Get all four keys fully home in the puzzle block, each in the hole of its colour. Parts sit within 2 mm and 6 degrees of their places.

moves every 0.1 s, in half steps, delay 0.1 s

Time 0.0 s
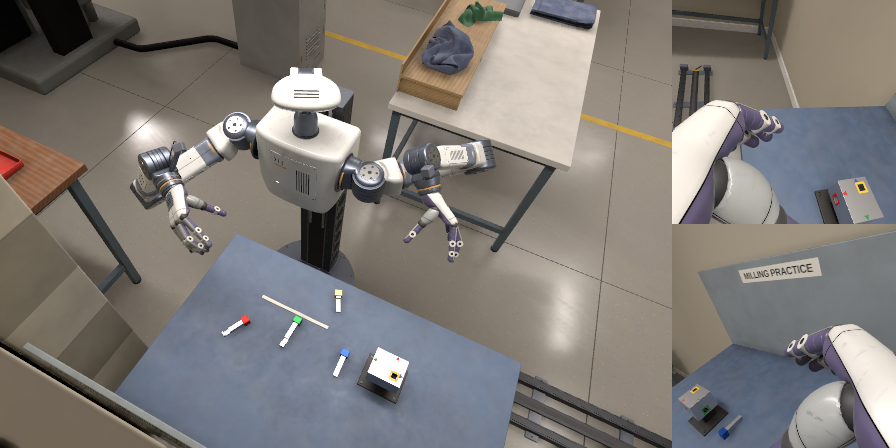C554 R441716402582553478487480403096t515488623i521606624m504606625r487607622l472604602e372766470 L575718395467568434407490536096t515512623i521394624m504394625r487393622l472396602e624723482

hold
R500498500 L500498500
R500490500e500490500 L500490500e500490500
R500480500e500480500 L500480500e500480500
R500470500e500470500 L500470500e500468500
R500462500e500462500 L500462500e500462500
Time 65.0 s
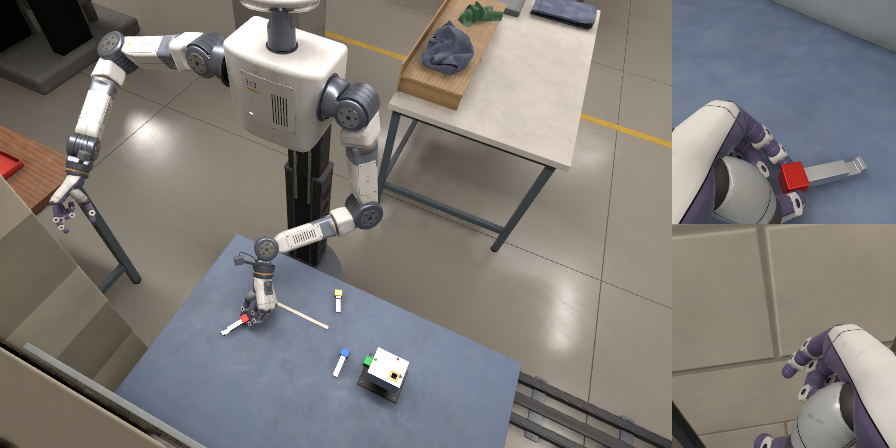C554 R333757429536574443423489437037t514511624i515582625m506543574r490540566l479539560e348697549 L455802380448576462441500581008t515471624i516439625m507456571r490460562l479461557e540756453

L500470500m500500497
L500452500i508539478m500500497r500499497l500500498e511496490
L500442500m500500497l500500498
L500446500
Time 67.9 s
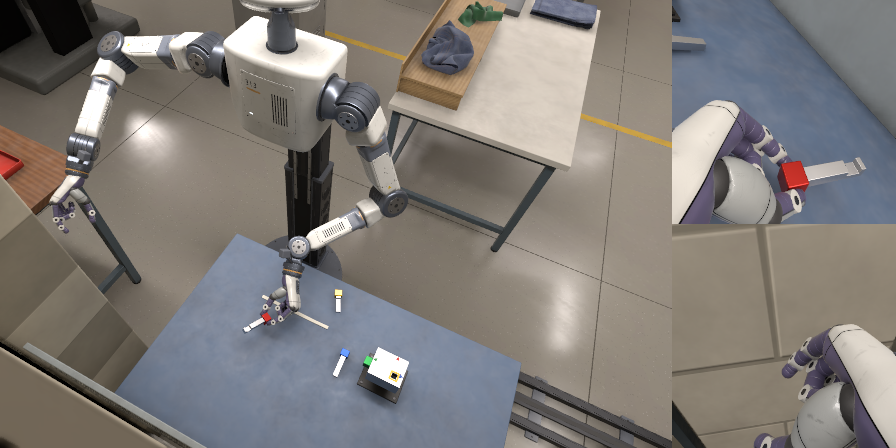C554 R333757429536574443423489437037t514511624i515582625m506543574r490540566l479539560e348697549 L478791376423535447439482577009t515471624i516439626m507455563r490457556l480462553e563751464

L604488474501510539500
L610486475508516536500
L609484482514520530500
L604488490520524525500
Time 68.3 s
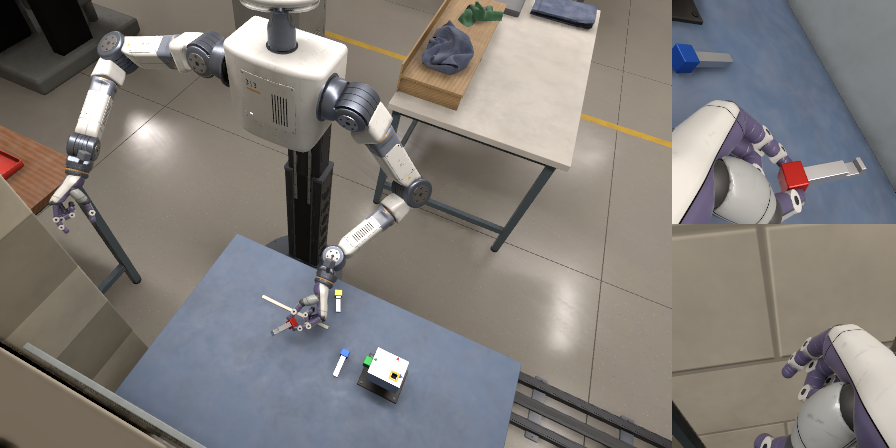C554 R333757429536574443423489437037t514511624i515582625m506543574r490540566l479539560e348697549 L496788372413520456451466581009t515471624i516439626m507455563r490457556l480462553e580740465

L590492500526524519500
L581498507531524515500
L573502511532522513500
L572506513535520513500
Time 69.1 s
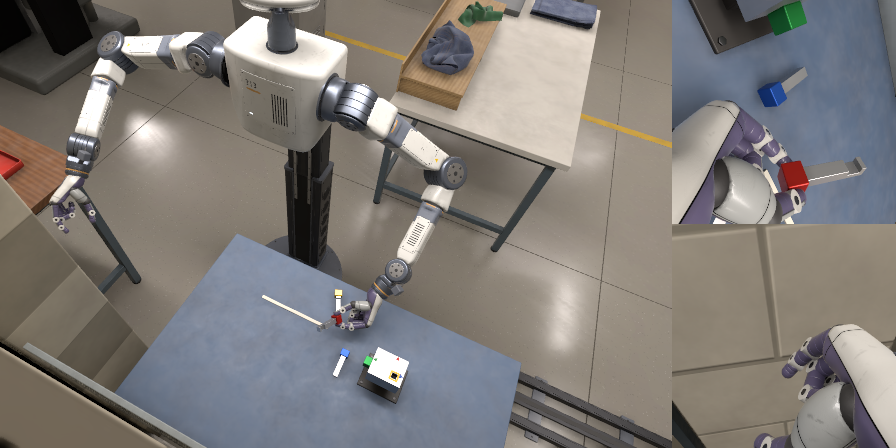C554 R333757429536574443423489437037t514511624i515582625m506543574r490540566l479539560e348697549 L527789377402513487481426565009t515471624i516439626m507455563r490457556l480462553e597720463

L576508508539500513500
L579506503538498515500
L584504499538494515500
L586504495536490514500
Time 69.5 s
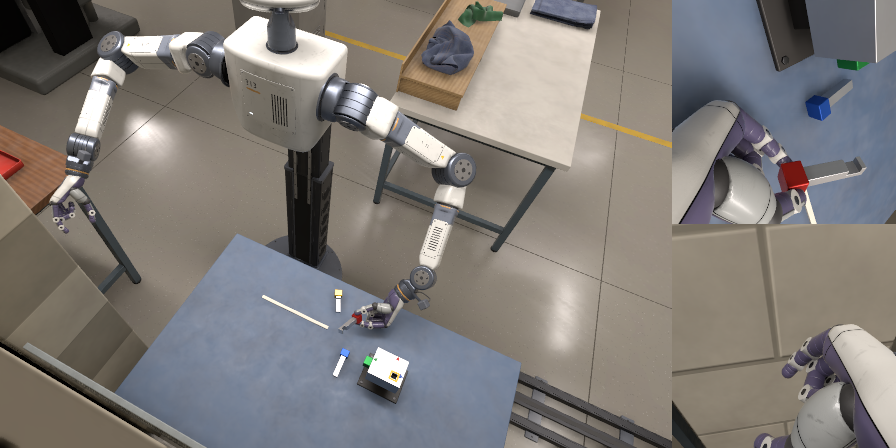C554 R333757429536574443423489437037t514511624i515582625m506543574r490540566l479539560e348697549 L544790378401506487489409540009t515471624i516439626m507455563r490457556l480462553e600715460

L587500489536486511500e502490485
L591498484536484511500e500494486
L591496480535480513500e495506485
L590496477533480511500e492506479
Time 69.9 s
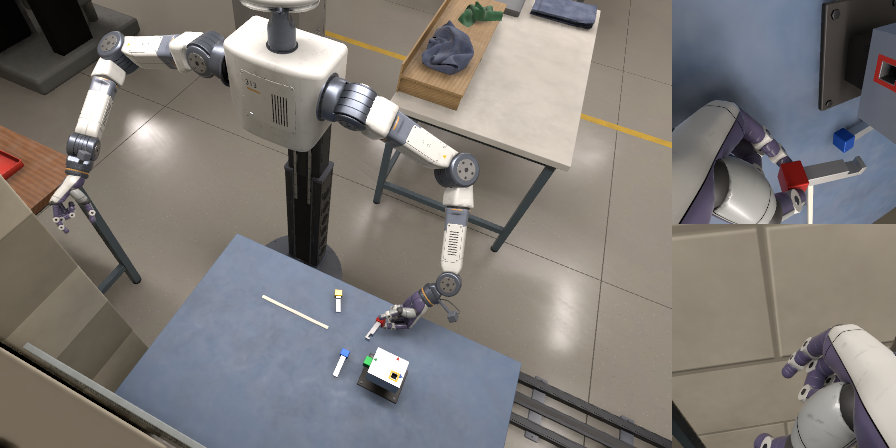C554 R333757429536574443423489437037t514511624i515582625m506543574r490540566l479539560e348697549 L562789374403502477494401516009t515471624i516439626m507455563r490457556l480462553e600713457

L579496477529480511500e491504473
L565496475523484508500
L544498476519488507500
L524498477513492506500
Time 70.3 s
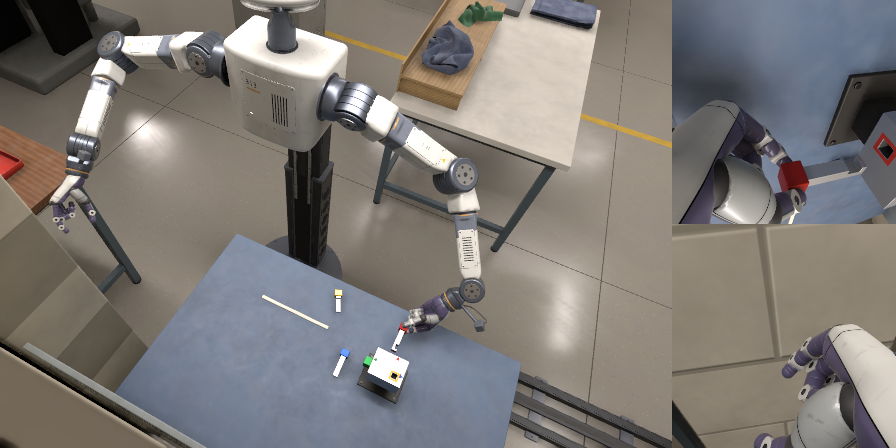C554 R333757429536574443423489437037t514511624i515582625m506543574r490540566l479539560e348697549 L573789370405502468498400501009t515471624i516439626m507455563r490457556l480462553e598714451

L509498486507496504500
hold
hold
L497498498
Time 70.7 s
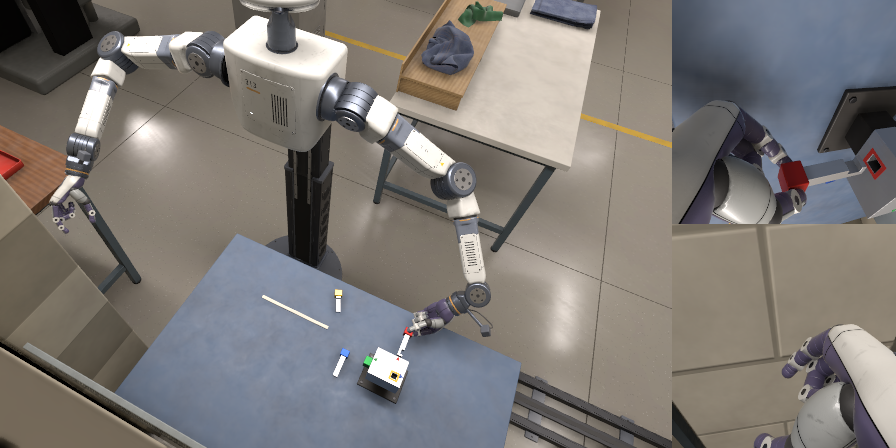C554 R333757429536574443423489437037t514511624i515582625m506543574r490540566l479539560e348697549 L574789368406501466500400498009t515471624i516439626m507455563r490457556l480462553e597715449

L493498496
L492498490
L493498489
L493498489
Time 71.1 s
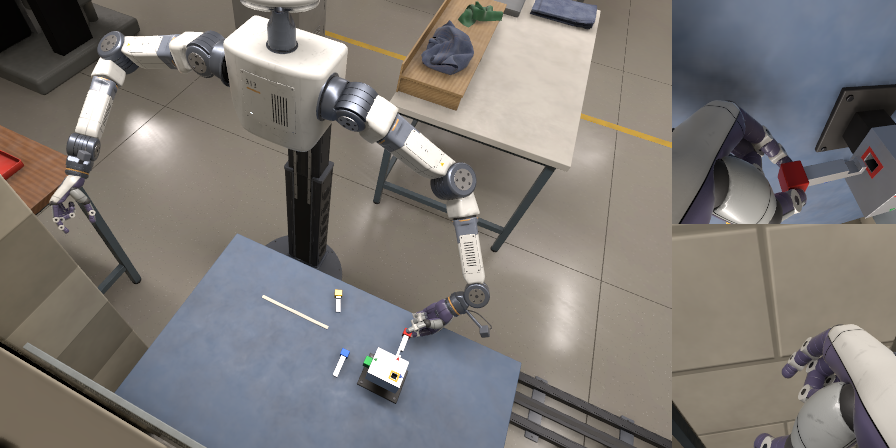C554 R333757429536574443423489437037t514511624i515582625m506543574r490540566l479539560e348697549 L573788367406501466500400498009t515471624i516439626m507455563r490457556l480462553e597715448

L496500491
L497500493
L497500493
L497500493
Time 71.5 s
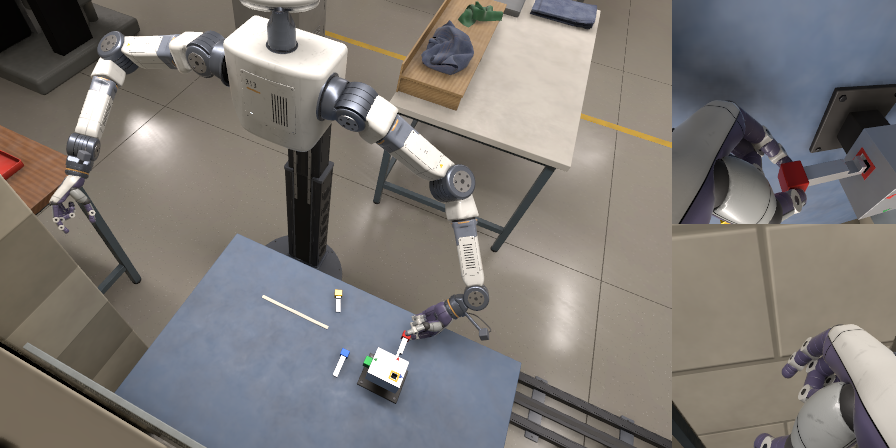C554 R333757429536574443423489437037t514511624i515582625m506543574r490540566l479539560e348697549 L572788365406501466500400498009t515471624i516439626m507455563r490457556l480462553e596716447

L495500492
L495500492
L495500492
hold
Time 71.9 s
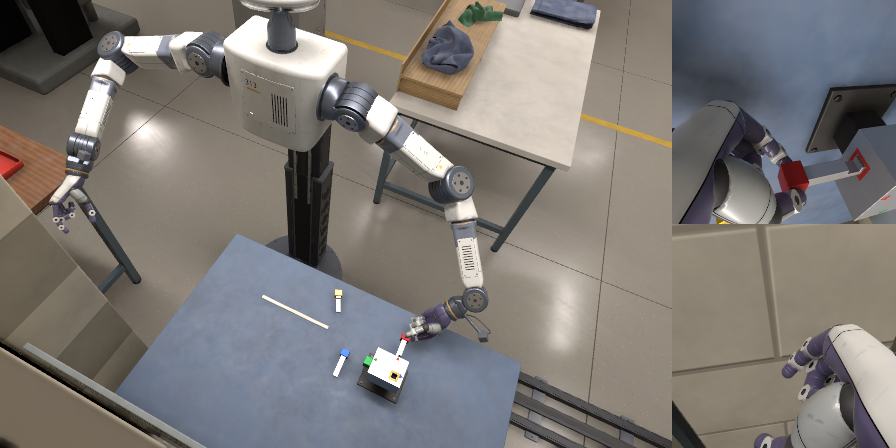C554 R333757429536574443423489437037t514511624i515582625m506543574r490540566l479539560e348697549 L572788364406501466500400498009t515471624i516439626m507455563r490457556l480462553e595716446

L499500497
hold
hold
hold
L497500493
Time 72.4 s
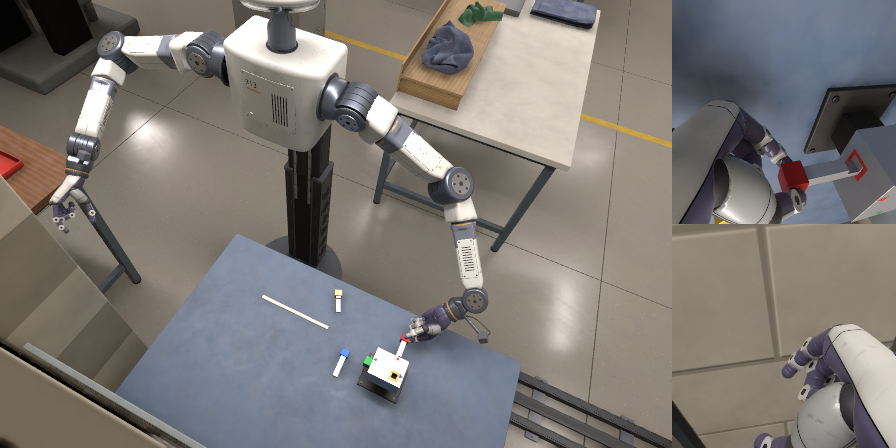C554 R333757429536574443423489437037t514511624i515582625m506543574r490540566l479539560e348697549 L572788363406501466500400498009t515471624i516439626m507455563r490457556l480462553e595717446

L494500487
L490500479
L487500473498500499500
L484500469
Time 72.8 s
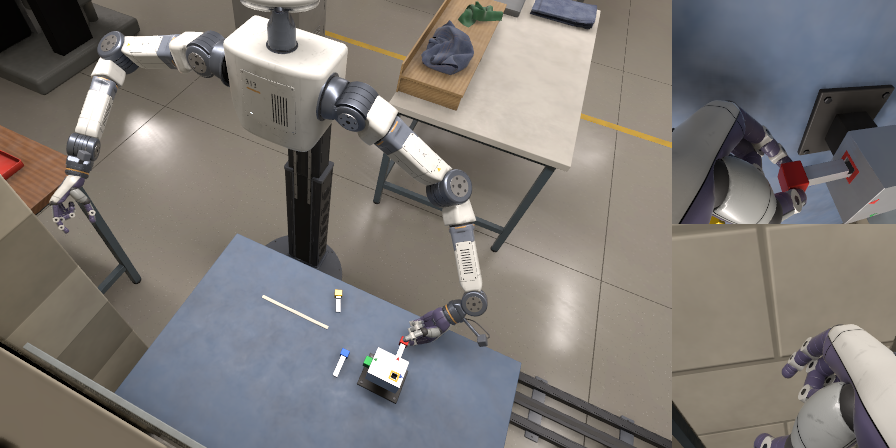C554 R333757429536574443423489437037t514511624i515582625m506543574r490540566l479539560e348697549 L570788360406501466500400498009t515471624i516439626m507455563r490457556l480462553e593718443

L485500467
L485500467498502499500
L485500467
L485500471
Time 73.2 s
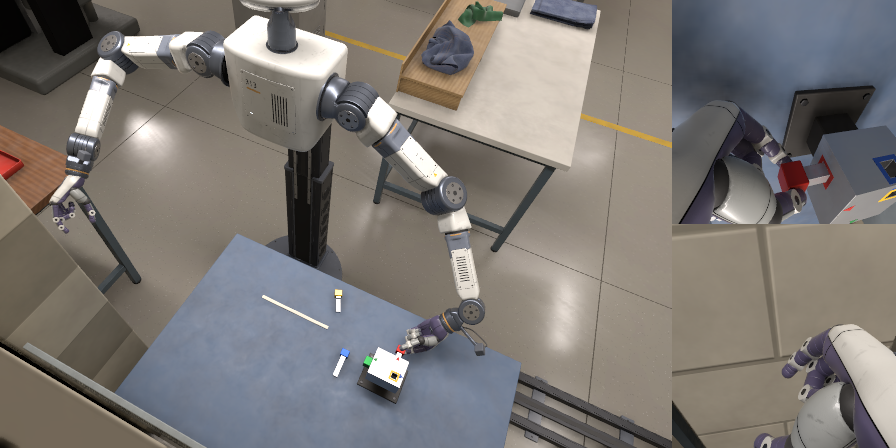C554 R333757429536574443423489437037t514511624i515582625m506543574r490540566l479539560e348697549 L567788353406501467499400499009t515471624i516439626m507455563r490457556l480462553e589720437

L489500476
L492500483
L494498487
hold
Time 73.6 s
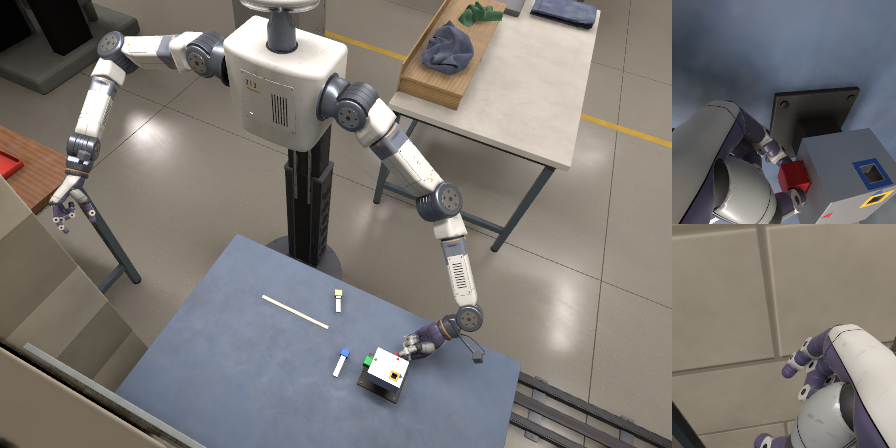C554 R333757429536574443423489437037t514511624i515582625m506543574r490540566l479539560e348697549 L565788350405501467499400499008t515470624i516439626m507455563r490457556l480462553e586721434

hold
L498500496
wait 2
L499500497t503480493i504522492l500500501
L500500500t500501500i500501500l500500501
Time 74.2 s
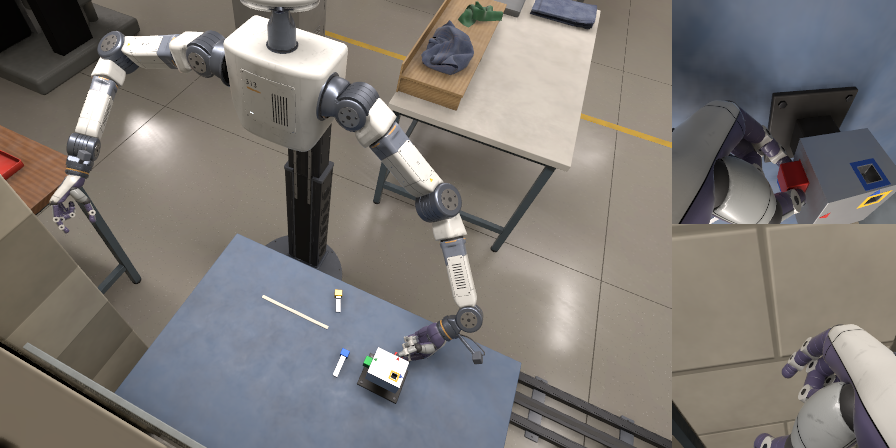C554 R333757430536574443423489437037t514511624i515582625m506543574r490540566l479539560e348697549 L565789350406501467499400499009t515471624i516439626m507455563r490457556l480462554e586721434

Lt500502500i499498500l501500500
L500498500t500503500i499496500l501500500
L501500503t500508500i499490499m500500502r500501502l500500501
L500500507498500499500t500518499i500478498m500503504r500502506l500500503
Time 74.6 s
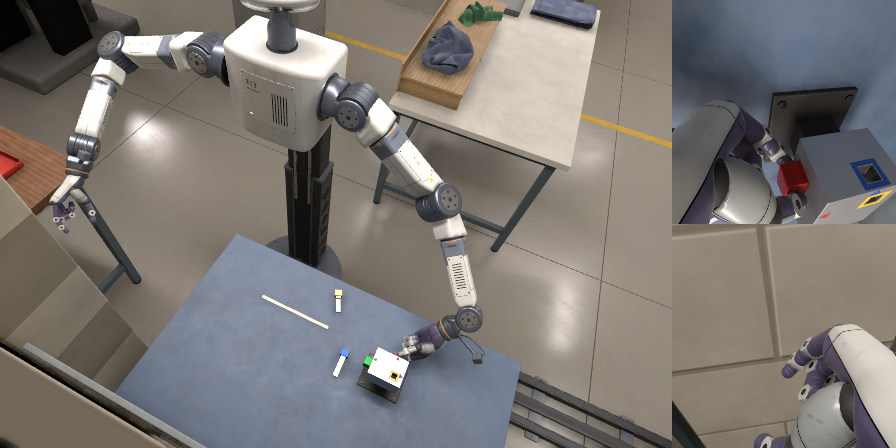C554 R333757429536574443423489437037t514511624i515582625m506543574r490540566l479539560e348697549 L565788350406501467499400499014t515474624i516434626m507455563r489457556l479462554e587721434

L487496520496500500500t500515500i500483499m500501509r500501504
L468492536490500501500t500508500i500491500m500501507r501503504
L437492550486504503500m499499506r500501504l500500502e543486567
L415492552482506505500i500501500m499499503r500501505e532492561
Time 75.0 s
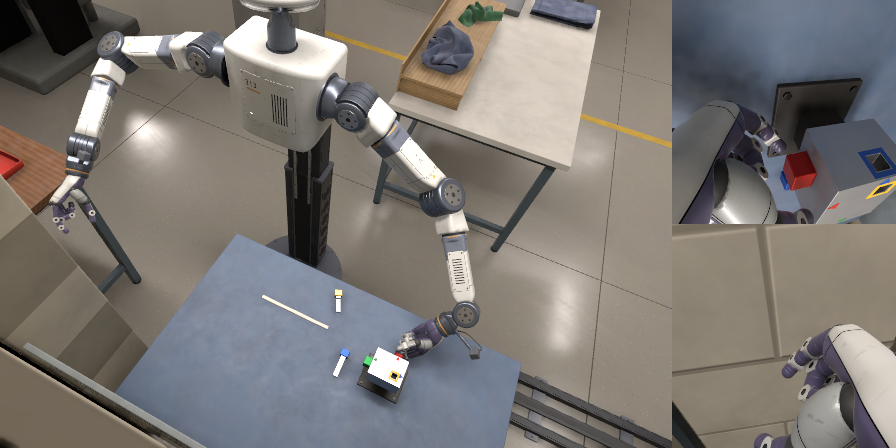C554 R333757429536574443423489437037t514511624i515582625m506543574r490540566l479539560e348697549 L559787356405499468499400505037t515489624i515416625m507457572r490460563l479462557e593719443

L397490551478508505500m500499502r500500502
L394490544470508502500i500501500r500500502l501499501
L399490533465504499500m500500501
L413490521461498494500l500499501
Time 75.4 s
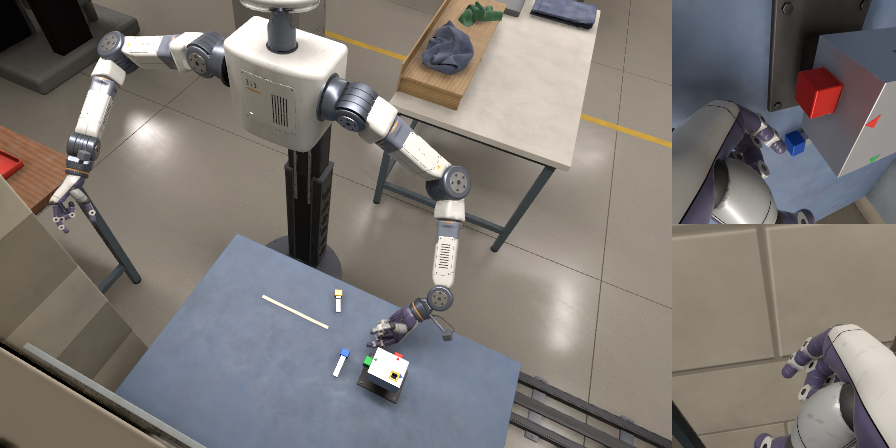C554 R333757429536574443423489437037t514511624i515582625m506543574r490540566l479539560e348697549 L539785364404492473501403524037t515489624i515418625m506456574r490460566l479461559e595722454

L433490509460492491500
L450492501463486488500
L463494491465482485500
L474498488467478484500
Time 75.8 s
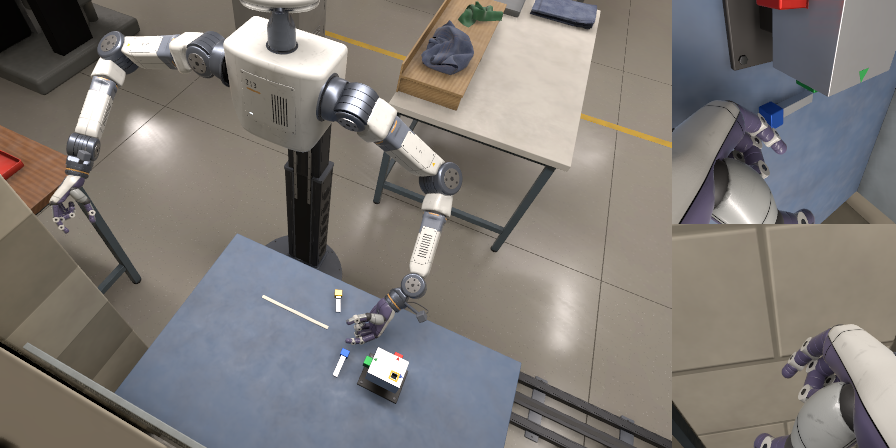C554 R333757429536574443423489437037t514511624i515582625m506543574r490540566l479539560e348697549 L529784365405492469493411545037t515489624i515418625m506456574r490460566l478461559e592728463

L483498487469476482500
L490500489471476482500
L496500491472474480500
L499500494474472481500
